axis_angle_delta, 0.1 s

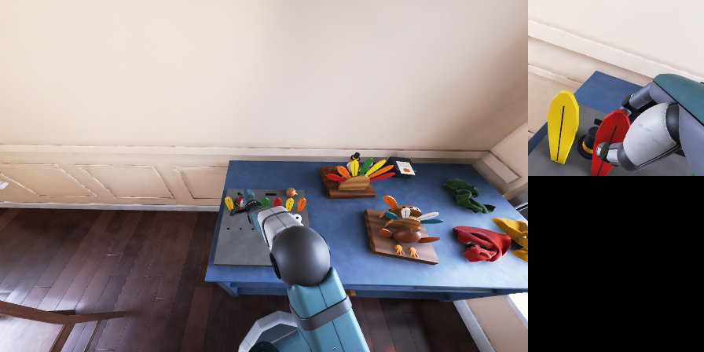R 16 715 108, -34 35 -87, 43 88 18, 13, tips 15 32 124, 21 60 126, 4 60 125. Base. Head 70 50. Camera -34 246 855, 22 60 -77, 94 -34 0

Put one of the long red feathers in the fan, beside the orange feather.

gripper: 0.4; thumb: 0.0 0.4 0.0; index: 0.0 -0.5 -0.1; middle: 0.0 -0.5 0.0
base: 0.0 0.0 0.0
